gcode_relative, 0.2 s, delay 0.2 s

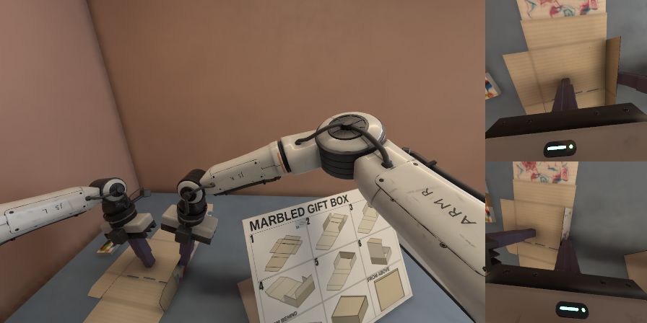R 515 28 52, 11 21 -97, -45 -86 -23, 0. L 572 138 15, -9 -18 -98, -45 -87 20, 0. Base. Camera 158 -29 492, 88 -29 -38, -31 -95 0

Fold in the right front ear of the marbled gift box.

T1 G91 G1 X-27.1 Y9.6 Z-10.0 A-1.3 B0.6 C0.0 S0.0
T2 G91 G1 X0.0 Y0.0 Z0.0 A0.0 B0.0 C0.0 S0.4
